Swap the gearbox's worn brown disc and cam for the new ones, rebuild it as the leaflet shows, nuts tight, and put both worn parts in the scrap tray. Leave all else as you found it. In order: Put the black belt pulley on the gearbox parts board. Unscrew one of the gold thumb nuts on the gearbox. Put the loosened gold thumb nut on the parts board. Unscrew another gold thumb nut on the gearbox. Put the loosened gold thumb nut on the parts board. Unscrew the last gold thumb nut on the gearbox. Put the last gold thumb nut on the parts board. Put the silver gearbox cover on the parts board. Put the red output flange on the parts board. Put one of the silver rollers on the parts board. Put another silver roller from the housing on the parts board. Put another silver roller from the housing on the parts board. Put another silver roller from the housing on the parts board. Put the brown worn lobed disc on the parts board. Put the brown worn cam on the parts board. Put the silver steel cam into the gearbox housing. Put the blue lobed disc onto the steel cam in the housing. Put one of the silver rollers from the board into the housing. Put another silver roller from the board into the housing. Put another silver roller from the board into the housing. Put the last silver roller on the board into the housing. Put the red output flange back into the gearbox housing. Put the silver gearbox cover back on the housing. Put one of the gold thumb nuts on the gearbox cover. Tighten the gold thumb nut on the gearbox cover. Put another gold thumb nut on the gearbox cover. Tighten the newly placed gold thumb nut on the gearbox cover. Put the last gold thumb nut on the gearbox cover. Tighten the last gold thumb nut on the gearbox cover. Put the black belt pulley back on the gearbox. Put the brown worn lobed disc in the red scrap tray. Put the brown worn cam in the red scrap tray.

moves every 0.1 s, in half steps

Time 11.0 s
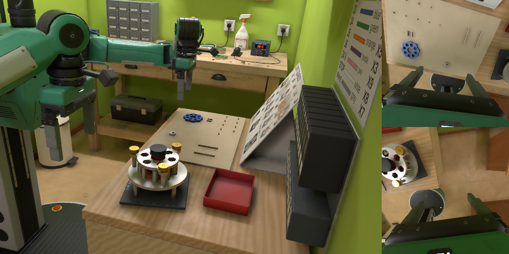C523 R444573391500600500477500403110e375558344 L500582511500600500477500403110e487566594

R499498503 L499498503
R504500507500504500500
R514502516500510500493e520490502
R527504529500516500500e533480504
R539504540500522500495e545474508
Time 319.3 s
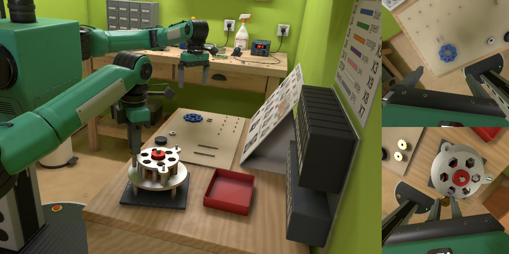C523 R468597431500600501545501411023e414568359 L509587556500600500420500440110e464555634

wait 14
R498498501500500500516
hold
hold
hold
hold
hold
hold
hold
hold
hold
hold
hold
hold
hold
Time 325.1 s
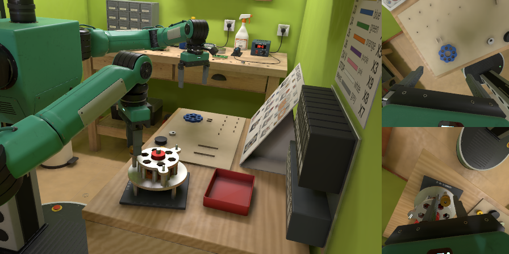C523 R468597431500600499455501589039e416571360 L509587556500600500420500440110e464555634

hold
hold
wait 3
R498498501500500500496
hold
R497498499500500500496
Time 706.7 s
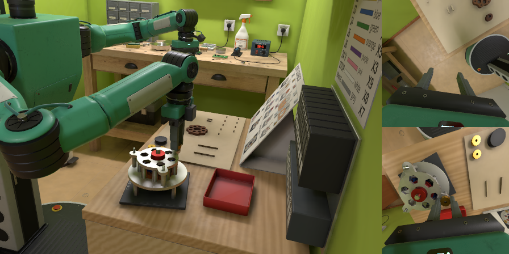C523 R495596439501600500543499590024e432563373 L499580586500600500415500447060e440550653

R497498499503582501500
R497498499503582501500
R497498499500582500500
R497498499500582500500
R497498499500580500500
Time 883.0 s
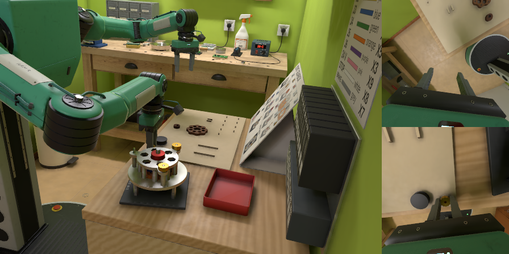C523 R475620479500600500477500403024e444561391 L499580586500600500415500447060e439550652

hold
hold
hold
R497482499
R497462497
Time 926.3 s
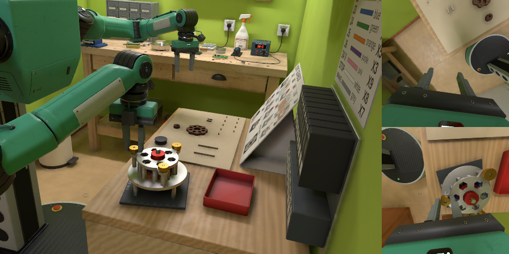C523 R468596431500600499599500485025e411570364 L499580586500600500415500447060e439550652

hold
hold
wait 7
R498500501500486500500
R498500501500462500500
R497498499500444500500
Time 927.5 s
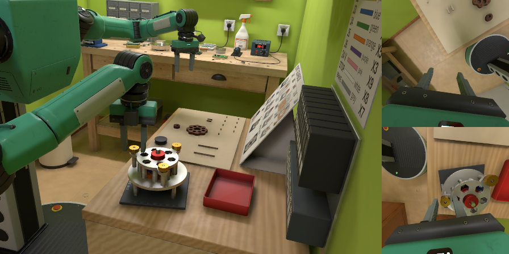C523 R468596432500600499600500502037e412570364 L499580586500600500415500447060e439550652

R497498499500436500500
R499498498499436498500
R499498498499438498500
R497498499500438500500
R498498501500436500500
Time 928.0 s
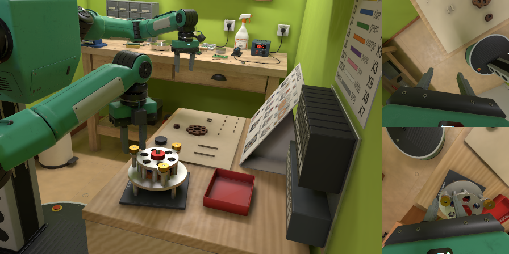C523 R468596431500600499582500557037e411567362 L499580586500600500415500447060e439550652

R498498501500436500500
R498498501500436500500
R497500499500438500500
R497500499500438500500
R497498499500436500500
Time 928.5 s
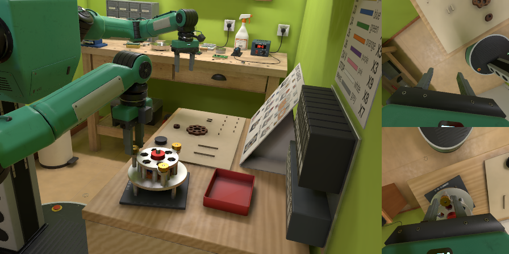C523 R468596431501600499543501591037e411565362 L499580586500600500415500447060e439550652

R499498498502436499500
R499498498502438499500
R497498499500438500500
R497498499500436500500
R498500501500436500500
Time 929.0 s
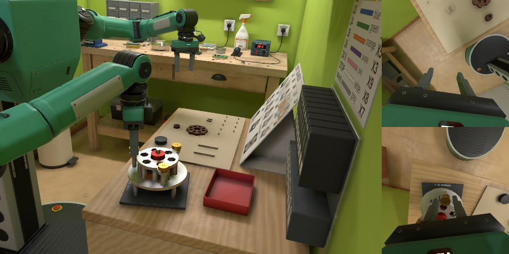C523 R468596431501600500480500598037e411563361 L499580586500600500415500447060e439550652

R498500501500438500500
R498498501499438498500
R497498499499436498500
R496498499500436500500
R497498499500438500500
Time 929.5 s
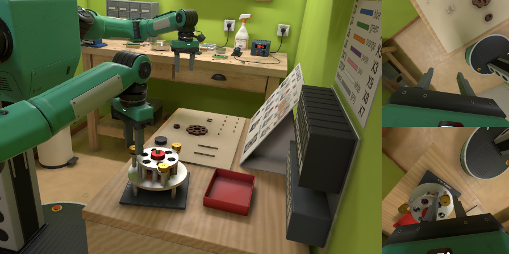C523 R468596432501600500429501571037e411561360 L499580586500600500415500447060e439550652

R497498499500438500500
R497498499500436500500
R497498499500436500500
R497500499500438500500
R498500501500452500500
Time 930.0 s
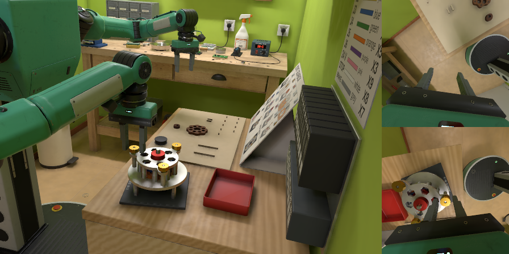C523 R468596431501600501402501521037e411560359 L499580586500600500415500447060e439550652

R498498501500476500500
hold
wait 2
R499498498
hold
hold
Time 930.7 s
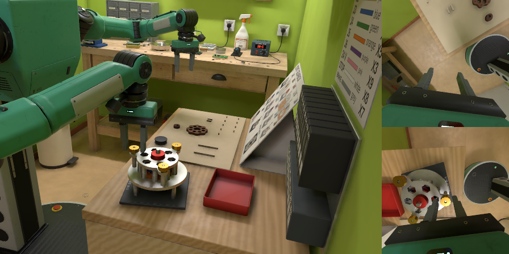C523 R468596431501600501401500516037e411559359 L499580586500600500415500447060e439550652

hold
R497500499500500500496
hold
R497500499500500500496
R498498501
R498498501500500500496
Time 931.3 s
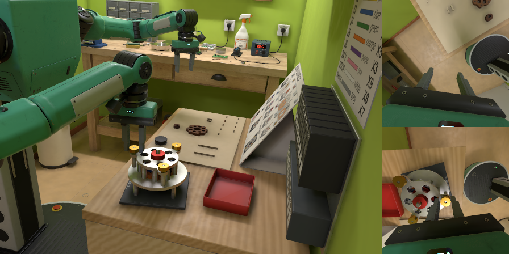C523 R468596431500600501401500516029e411560359 L499580586500600500415500447060e439550652

hold
R497498499500500500496
hold
R499498498502500499496
hold
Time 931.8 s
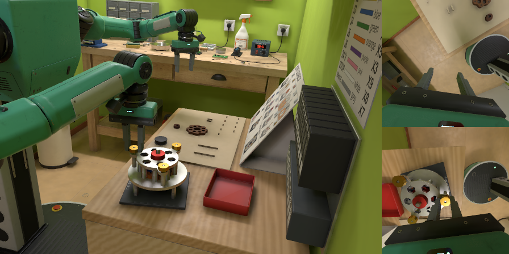C523 R468596432500600501401500515024e411560359 L499580586500600500415500447060e439550652

hold
R497498499499500498500
R497498499499500498505
hold
hold
hold
R497498499500500500500
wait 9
R497498499500518500500
R497498499500550500500
R497498499500572500500
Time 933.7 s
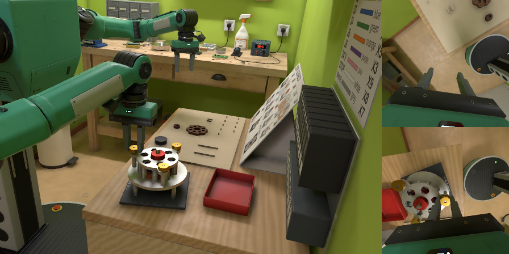C523 R468596432501600501405500531023e411560359 L499580586500600500415500447060e439550652

R497498499500580500500
R497498499500582500500
R497498499500582500500
R497498499500582500500
R497498499500582500500
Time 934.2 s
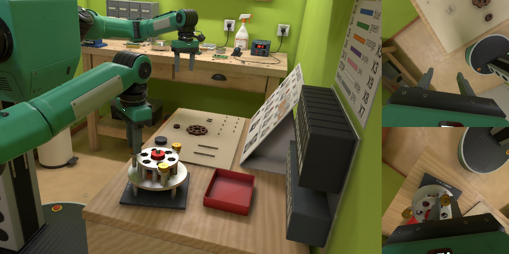C523 R468596432501600500451500587023e411563360 L499580586500600500415500447060e439550652

R497498499502580499500
R497498499502580499500
R497498499500582500500
R497498499500582500500
R498498501500582500500
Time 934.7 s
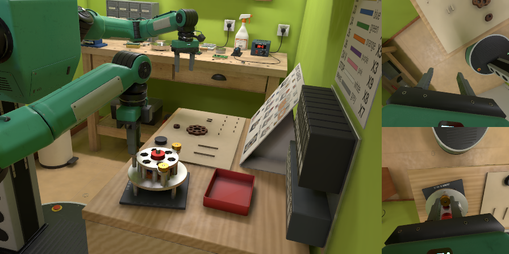C523 R468596431502600500516500599023e411565361 L499580586500600500415500447060e439550652

R498498501502582499500
R497498499502582499500
R497498499502582499500
R497498499502582499500
R497498499502580499500
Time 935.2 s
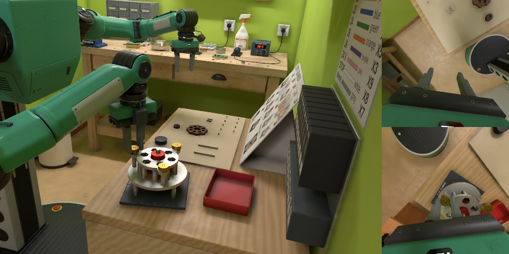C523 R468596431501600499584500555023e411569363 L499580586500600500415500447060e439550652

R497498499500580500500
R497498499500582500500
R498498501502582499500
R497498499502564499500
R497498499500532500500
